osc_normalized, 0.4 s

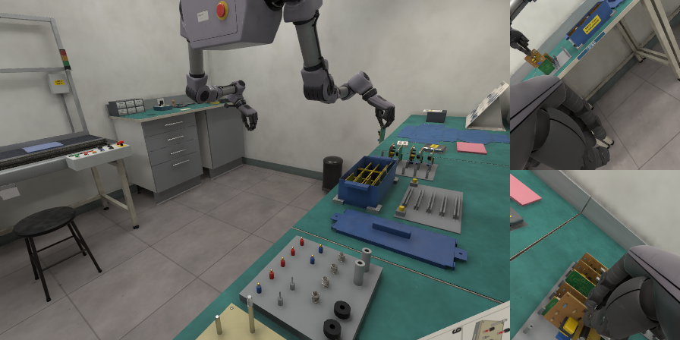R 554 -351 168, 1 -5 -100, 9 -99 5, 0, tips 15 43 124, 21 54 125, 5 52 125, -12 42 56, -28 40 51. L 408 324 121, 5 -9 -99, 10 99 -9, 8, tips 15 -35 124, 21 -58 125, 5 -58 125, -11 -40 66, -27 -38 59. Base. Camera -670 -659 427, 69 62 -36, 65 -76 -6

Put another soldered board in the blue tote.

[-0.411, -0.032, 0.032, -0.015, 0.005, 0.001, 1.00, 0.000, 0.000, 0.000, 0.000, 0.000, 0.000, 0.000, 0.000, 0.000, 0.000, 0.000, 0.000, 0.000, 0.000, 0.000, 0.000, 0.000, 0.000, 0.000, 0.000, 0.000, 0.83, 0.000, 0.000, 0.000, 0.000, 0.000, 0.000, 0.000, 0.000, 0.000, 0.000, 0.000, 0.000, 0.000, 0.000, 0.000, 0.000, 0.000, 0.000]
